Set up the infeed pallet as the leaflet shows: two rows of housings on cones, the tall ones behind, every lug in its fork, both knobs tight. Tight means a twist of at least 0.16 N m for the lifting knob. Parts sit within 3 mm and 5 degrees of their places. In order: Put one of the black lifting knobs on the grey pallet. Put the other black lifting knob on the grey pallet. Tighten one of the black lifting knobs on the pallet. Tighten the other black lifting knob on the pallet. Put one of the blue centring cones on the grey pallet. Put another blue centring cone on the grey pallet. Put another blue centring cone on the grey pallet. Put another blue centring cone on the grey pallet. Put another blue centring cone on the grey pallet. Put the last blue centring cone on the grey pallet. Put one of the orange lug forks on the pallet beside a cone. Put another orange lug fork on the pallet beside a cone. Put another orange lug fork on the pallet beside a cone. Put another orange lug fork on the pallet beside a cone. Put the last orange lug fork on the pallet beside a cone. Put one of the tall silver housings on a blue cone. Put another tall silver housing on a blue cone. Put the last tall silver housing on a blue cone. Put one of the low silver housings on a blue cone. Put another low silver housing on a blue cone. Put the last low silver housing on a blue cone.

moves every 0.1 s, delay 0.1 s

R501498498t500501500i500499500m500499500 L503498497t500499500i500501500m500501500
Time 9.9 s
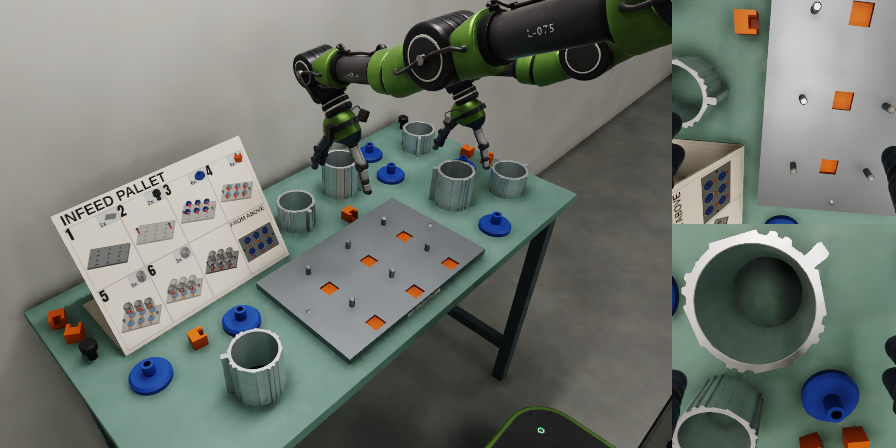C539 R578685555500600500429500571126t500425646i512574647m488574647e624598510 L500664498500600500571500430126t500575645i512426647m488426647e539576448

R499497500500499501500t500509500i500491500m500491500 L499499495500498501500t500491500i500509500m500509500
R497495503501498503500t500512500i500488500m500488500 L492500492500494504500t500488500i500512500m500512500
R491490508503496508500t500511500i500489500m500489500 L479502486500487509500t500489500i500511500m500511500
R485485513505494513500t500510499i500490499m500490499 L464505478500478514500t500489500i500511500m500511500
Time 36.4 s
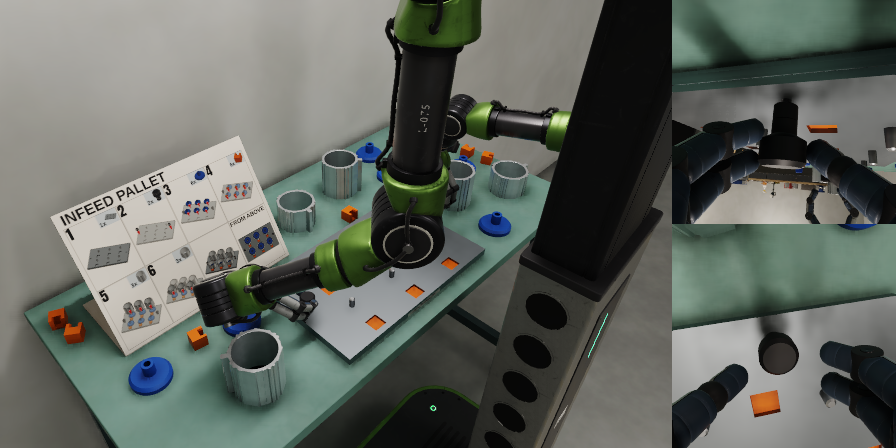C539 R554691512511599487567483428047t500467646i512532646m488532647e629612459 L480700439570564532458500591029t500524645i512478646m488476647e523621401

L502478501497500503500m500493500
L503476504490499510500m500495500
L505478508483498518500
L508480517478497524500t500501500
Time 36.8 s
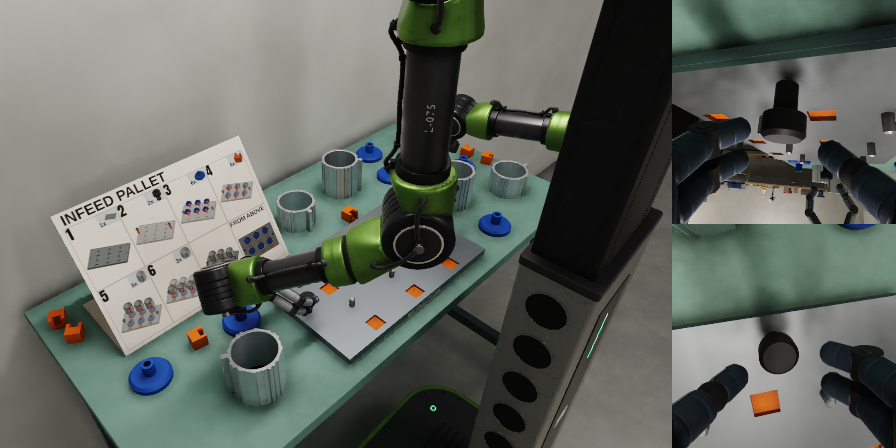C539 R554691512511599487567483428047t500467646i512532646m488532647e629612459 L480695440568567530458502591046t500532645i512469646m488469647e528620400

L510481522476497528500
L507485513476497530500
L503491499477496530500
L501499489478496529500
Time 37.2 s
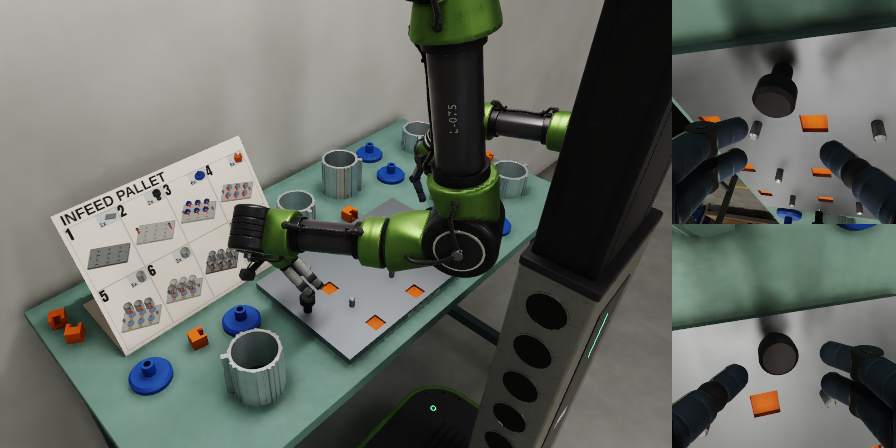C539 R555691512511599487567483428047t500467646i512532646m488532647e629612459 L482690445545588511453514587047t500533645i512468646m488468647e543618392

L501505486480496527500
L500506490485498522500
L500505495490499515500
L500502498495499509500
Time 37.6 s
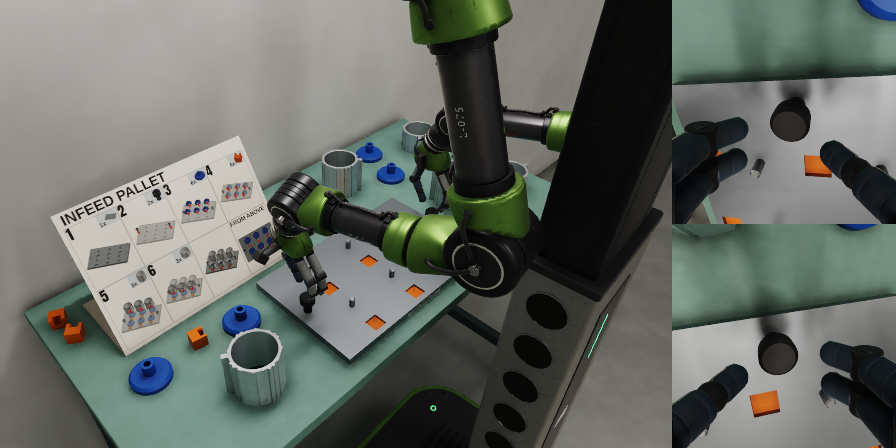C539 R555691512511599487567483428047t500467646i512532646m488532647e629612459 L482691441518598490445518582047t500533645i512468646m488468647e548614380

hold
L500501500
hold
hold
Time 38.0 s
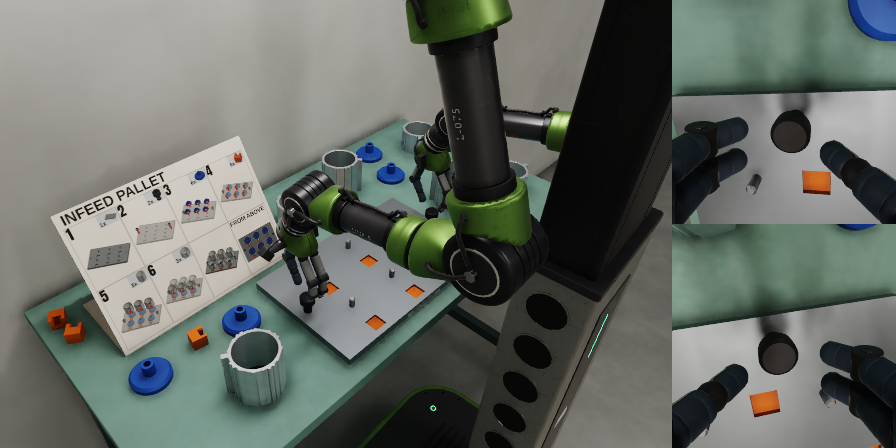C539 R555691512511599487567483428047t500467646i512532646m488532647e629612459 L482692440510598486443517580047t500533645i512468646m488468647e547613376

hold
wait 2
R500504499500500499500 L501504500500501500500
R500510499 L501509500
R500516499 L501515501
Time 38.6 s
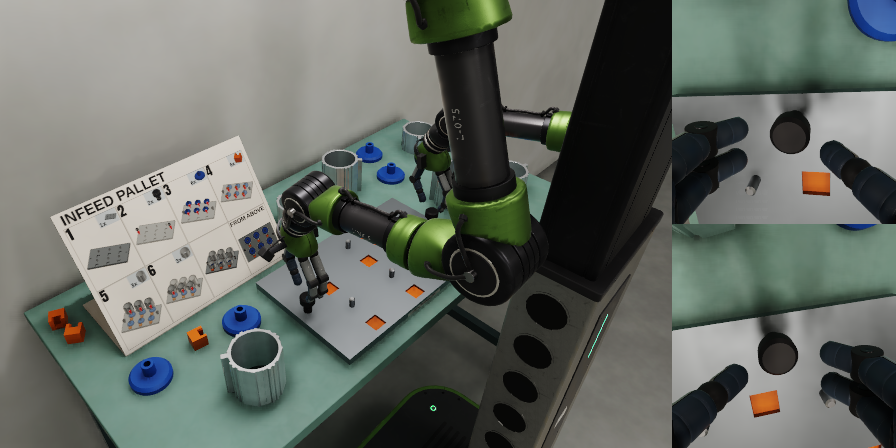C539 R555692512511599487567483428047t500467646i512532646m488532647e629612459 L482692440510598486443517580047t500533645i512468646m488468647e547613376

R500520499 L500518501
R500519499 L500518500
R500515500 L500514500
R500509500 L500509500
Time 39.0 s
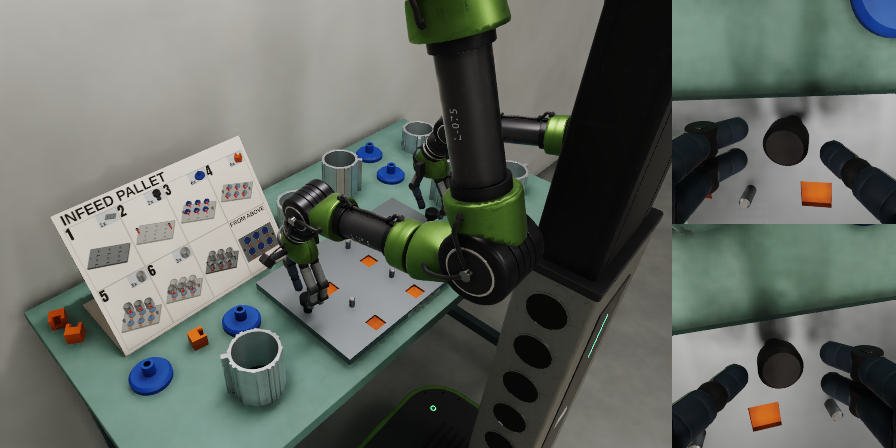C539 R555697512512598487567482428047t500467646i512532646m488532647e628612461 L482697440510598486444518581047t500533645i512468646m488468647e546614377

hold
hold
hold
hold
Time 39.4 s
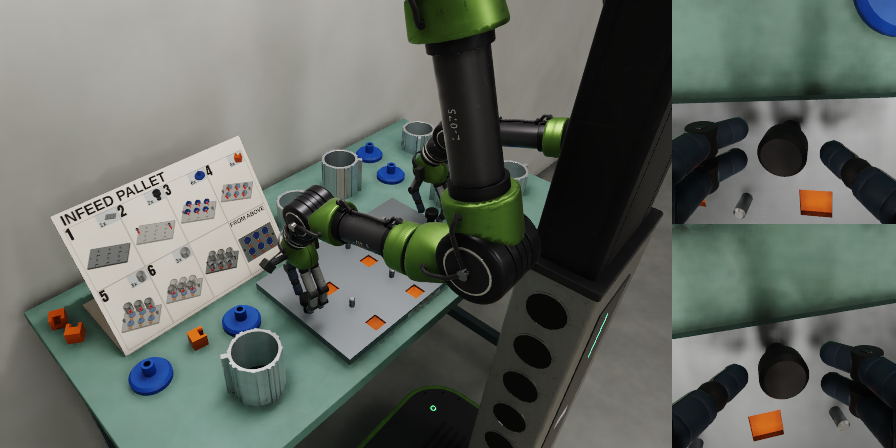C539 R555699512512598487567483428047t500467646i512532646m488532647e627613461 L482699440510598486444517581047t500533645i512468646m488468647e545614378

R500501500t500509500i500492501m500491500 L500501499t500492500i500508500m500508500
R500502500501501500500t500513500i500488501m500488500 L500502499t500488500i500512500m500512500
Rt500513500i500488500m500487500 L500502499500499500500t500489500i500512500m500512500
R501501500500504500500t500502499i500495499m500495499 L500501500500502500500t500492500i500508500m500508500
R502501500500519499500t500504498 L501500500500519500500t500497499i500501499m500502499
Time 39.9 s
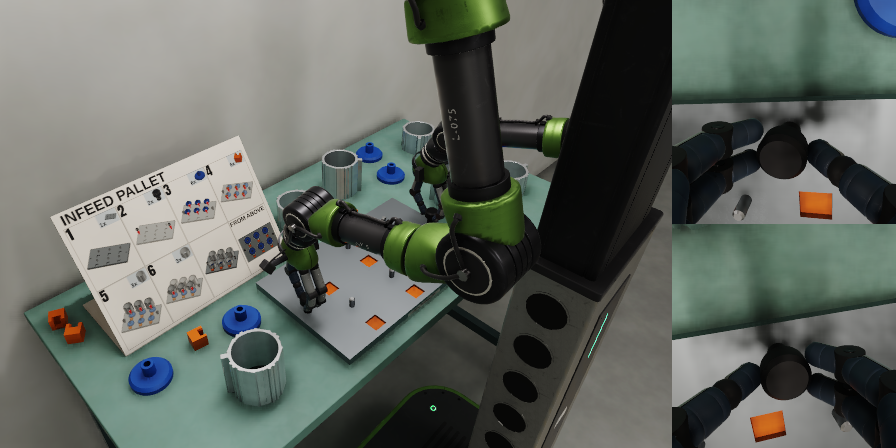C539 R554700512512599488566483427027t500477646i512522647m488521647e627613461 L482700440510598486443517581027t500523645i512479647m488479647e545614378

R502501499500538500500t500509496i500495498m500496498 L502500499500538500500t500492497i500504498m500505497
R502500500500554500500t500516494i500491497m500491497 L503500499500555500500t500486494i500508496m500510496
R503500500500566500500m500492497 L503500500500565500500i500508497
R504500500501572500500t500517494i500490497m500492497 L503500499500572500500t500484494i500509498m500510497
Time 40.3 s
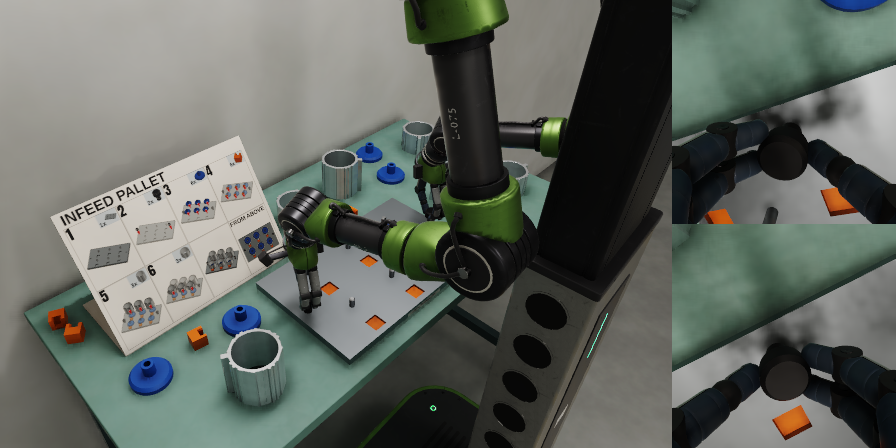C539 R554700512506598483533482407024t500478645i512520646m488518645e627613463 L482700440504598482479518596024t500522645i512482645m488480646e546615379

R504499499501575500500 L503499499501575500500i500508498m500510497
R504499498502576499500 L503499498501576499500
R504499497501577499500 L503499497501577499500t500485495
R503499497501577499500 L502500497500577499500
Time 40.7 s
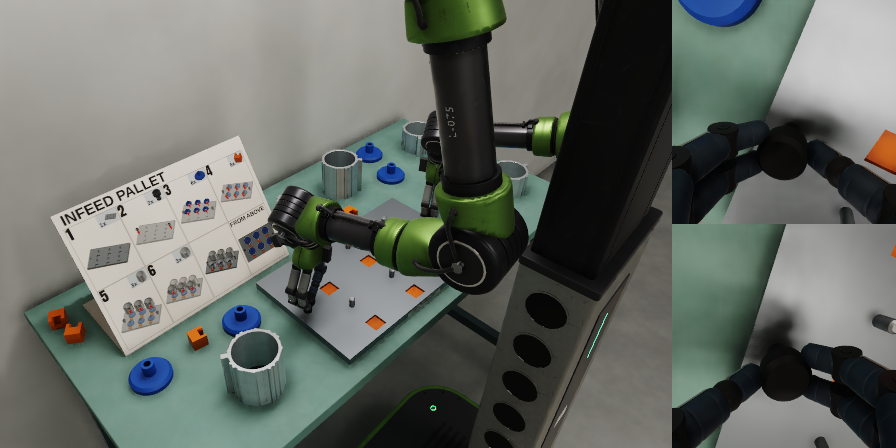C539 R555700512491598484456482412023t500478645i512519646m488518645e625615467 L482700441489598485554518582023t500522644i512482645m488481646e544616383

R503499496500576499500 L502500496500577499500
R502499496500576499500 L501499496499576499500
R501499495499576499500 L501499496499576499500
R501499495499576499500 L500499496498576499500
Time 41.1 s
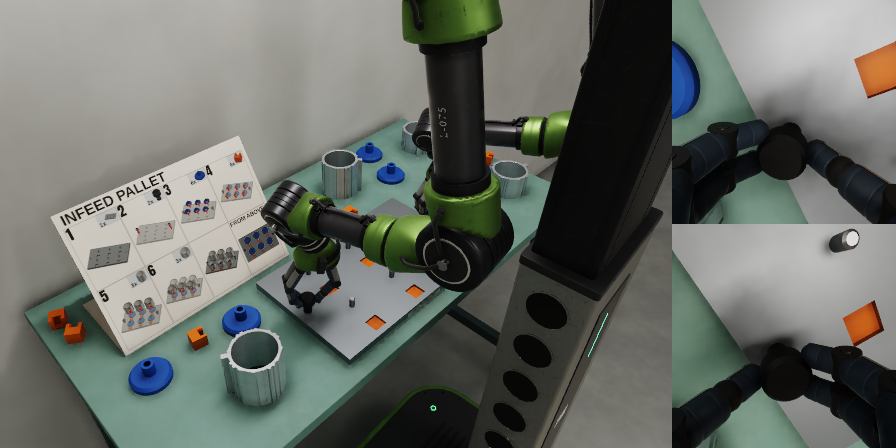C539 R555700512482598496405482473023t500479645i512520646m488518645e620616468 L483700440481598498597519515023t500522644i512482645m488481646e540617385

R500499495499576500500 L499500496498576499500
R499499496499576500500 L498500496498576499500
R498499496499576500500 L498499496499576500500
R498499496499576500500 L497499497499576500500
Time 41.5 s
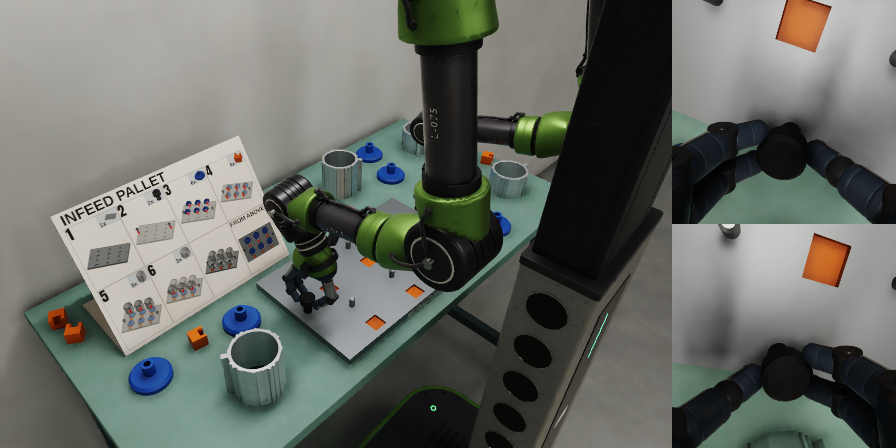C539 R555700512485598510416482551023t500479644i512520646m488518645e617617468 L483700440486598512577518439023t500521644i512482645m488481646e536618386

R497499497499576501500 L497499497499576500500
R497499498499577501500 L497499498499576501500
R497499498500576501500 L497500499499576501500
R497499499500576501500 L497500499499576501500
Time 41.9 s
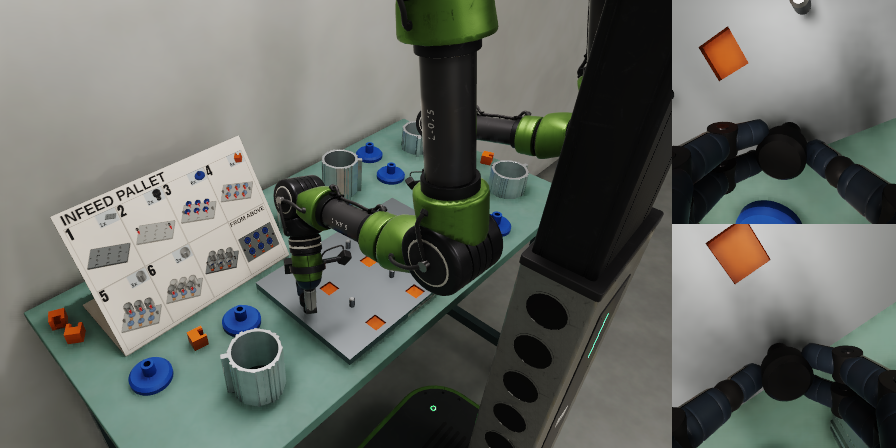C539 R555700511497598518481482596023t500479644i512520646m488518645e616617465 L483700440499598519507519402023t500521644i512481646m488480646e535618384

R497499500500576501500 L497499500499576501500
R497499501500576501500t500512496i500491497m500493498 L497499501499576501500i500509497
R498499501500576502500t500514495i500490496m500491497 L498499501500576501500
R499499502500576502500t500515495i500489496 L498500501500576501500
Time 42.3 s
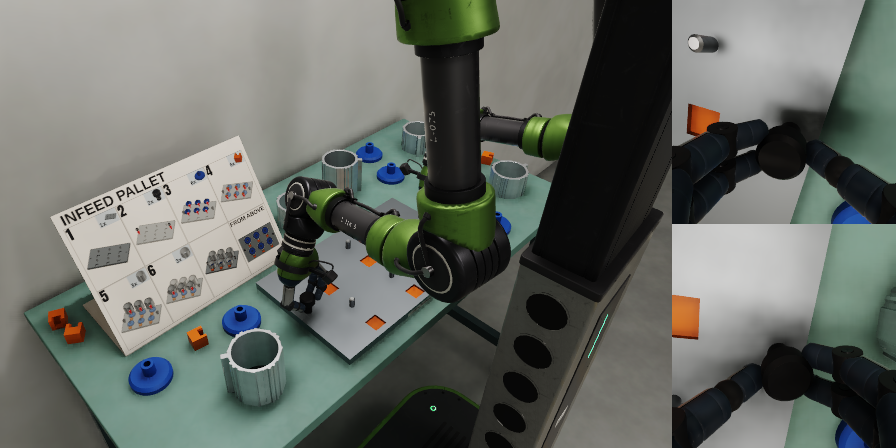C539 R555700511512598515558481579023t500479644i512520646m488519645e618616461 L482700440513598513433518428023t500521644i512481646m488480646e537617381

R499500502501576502500 L499500502500576501500
R500500502501574501500 L500499502500574502500
R500500502501571501500 L500499502501571502500
R501499502501561502500 L500499502501561502500
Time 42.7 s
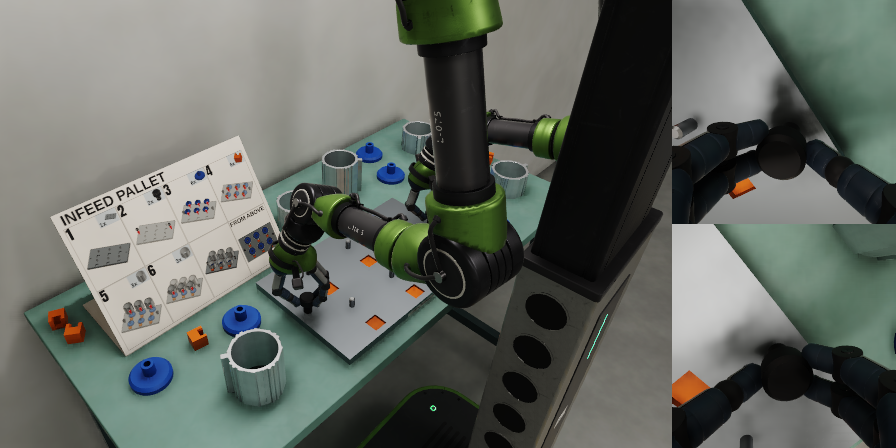C539 R554700511519598502598481511023t500479645i512520646m488518645e622614459 L482700440519598499402519501023t500521644i512481646m488480646e540615377

R501499501501540502500 L500499501501541501500
R501499501501521501500 Lt500487496m500509497
Lt500491497i500506498m500507498
hold
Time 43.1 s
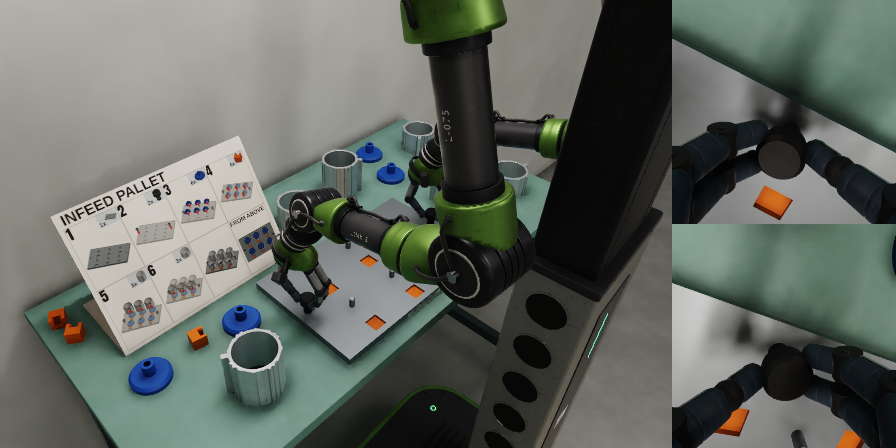C539 R554700512516599494593483468023t500479645i512520646m488518645e625613459 L482700440516598492411518543023t500521644i512481646m488480646e543615376

Rt500513496i500490497m500492498
Rt500514495i500489496m500491497
Rt500509497i500493498m500494498 L501499500500501500500t500494499i500504499m500504499
R502499499t500502500i500499500m500499500 L501499500500502500500t500499500i500501500m500501500
R503499499t500499500i500501500m500501500 L501499500500503500500t500501500i500499500m500499500
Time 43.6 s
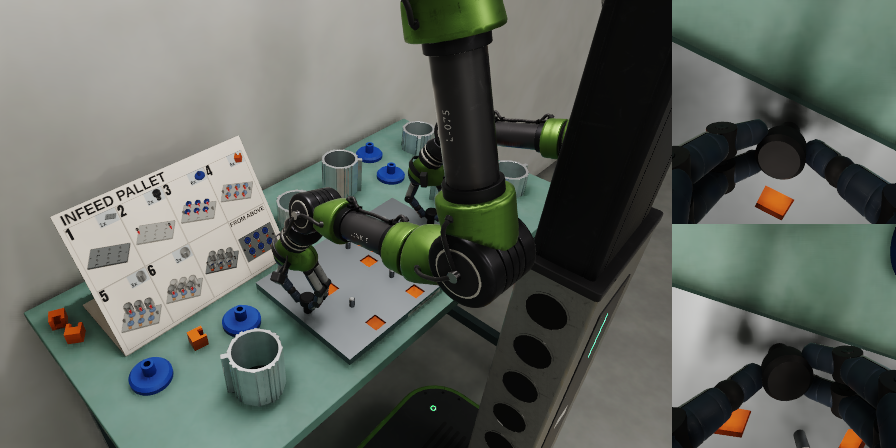C539 R554700512516599495593483467023t500479645i512520646m488519646e625613459 L482700440516598492412517544024t500521645i512481646m488480646e543614376

Rt500498500i500503500m500503500 L501500500500501500500t500502500i500497500m500497500
R502500499500492499500t500497500i500504500m500504500 L501500499500492500500t500503500i500496500m500496500
R502500499500474499500t500495500i500507500m500507500 L501500499500473500500t500506500i500493500m500493500
R501500499500455499500t500494500i500506500m500507501 L501500498500454500500t500507500i500493500m500494500
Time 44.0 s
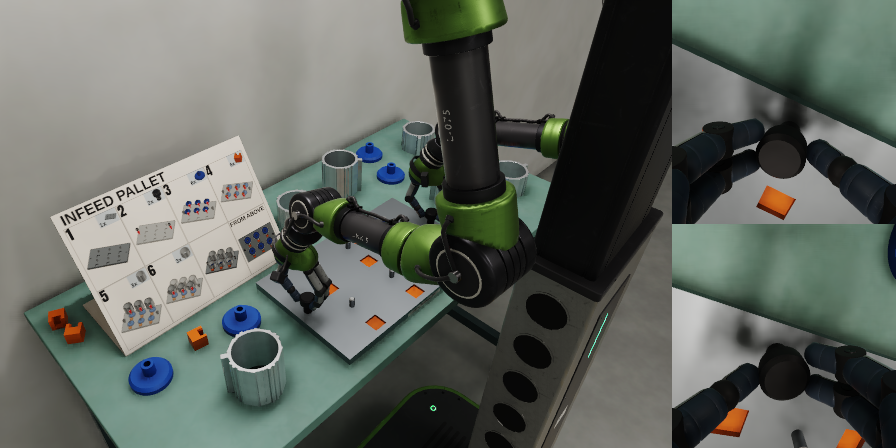C539 R555700512517598495593483469029t500475645i512523646m488521646e625613459 L482700440516598492412517544029t500524645i512478646m488477646e543614376

R501500498499439499500t500493500m500506501 L500500498500438500500t500505500
R499499498499430500500t500496500i500503500 L499499498500429501500
R499499498499424501500t500499500m500502500 L499499499500424501500m500499500
R498499499498422501500t500501500 L499499499499422501500
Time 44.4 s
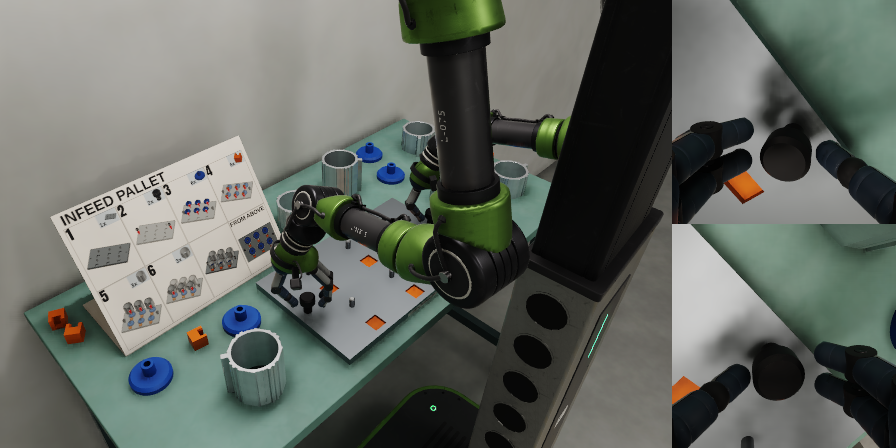C539 R556700511519598505595480523043t500468645i512529646m488528647e622614458 L482700440518598502402519490042t500530645i512472646m488471647e540615376

R499500499498421500500m500501500 L500500499499421501500
R500500499498421500500 L500500499499421500500
R501500499498421500500 L501500499499421500500
R502499499498421499500 L501499499499421500500
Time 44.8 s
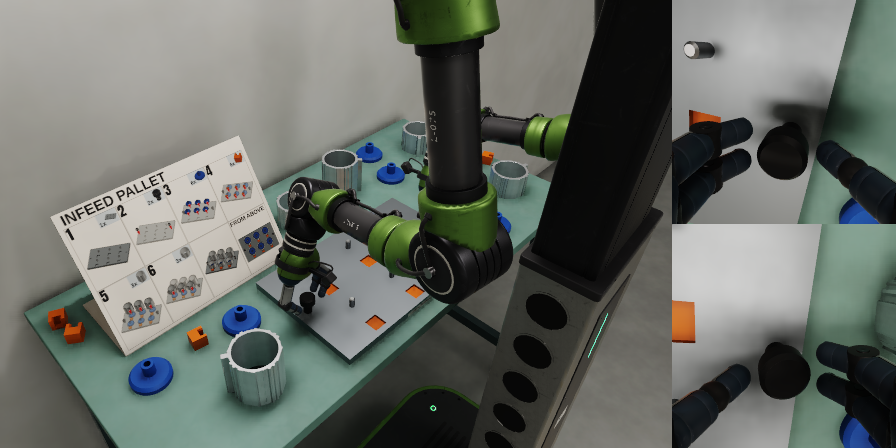C539 R555700511509598517545481587043t500469645i512530646m488529647e618615461 L482700440510598515444518419042t500530645i512471646m488471647e537617380

R502499499498421499500 L502499499499421499500
R502499499499422499500 L502499499499422499500
R502499500499422499500 L502499499500422499500
R502499500499422499500 L502499500500422499500
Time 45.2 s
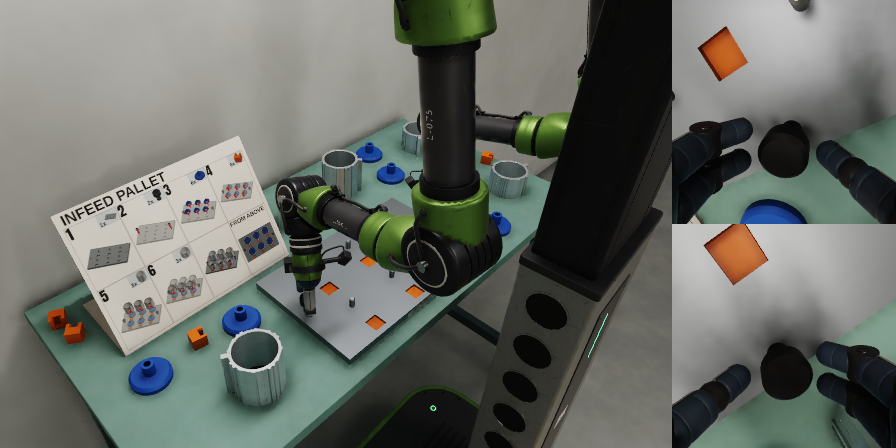C539 R555700511493598517463481591043t500469645i512530646m488529647e616617465 L482700440495598518525518405042t500530645i512471646m488471647e535618384

R502500500499421498500 L502500500500421499500
R501500500499421498500 L502500500500421499500
R501500501499421498500 L501500500500421499500
R501499501500421499500 L501499500500421499500
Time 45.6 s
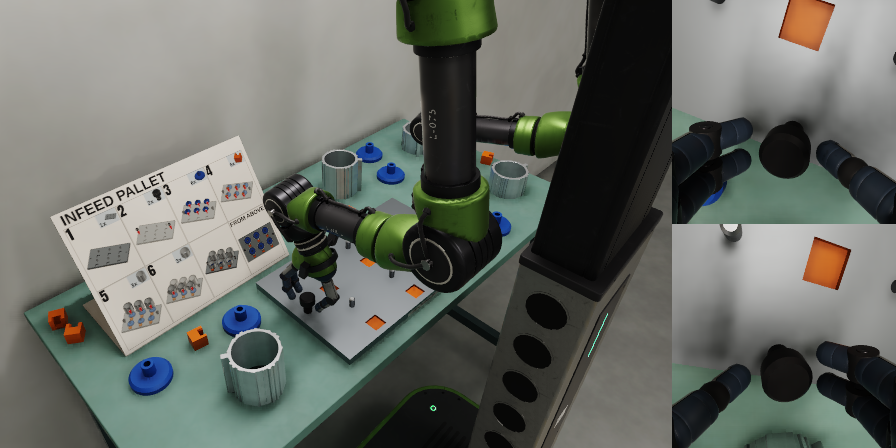C539 R555700512483598506407482531043t500469645i512530646m488529647e617617468 L482700440483598508588519456042t500530645i512471646m488471647e536618386

R501499501500421499500 L501499501501421499500
R501499501500421499500 L501499500501421499500
R501499501500421499500 L501499500501421499500
R501500500500421499500 L500499501501421499500
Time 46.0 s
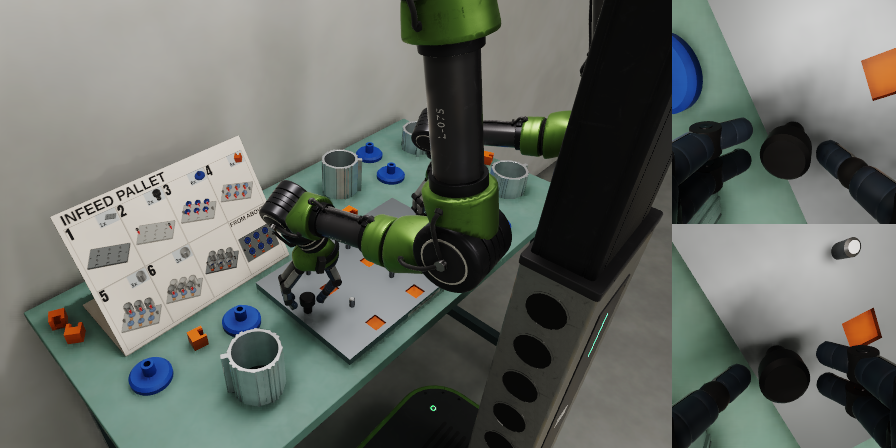C539 R555700512485598491415482450043t500469645i512530646m488529647e621616468 L482700440483598493590519538042t500530645i512471646m488471647e540617385

R500500500501421499500 L500499501501421500500
R499499500501424500500 L500499501501424500500
R500499501501443500500 L500500501502443500500
L501500501502466500500
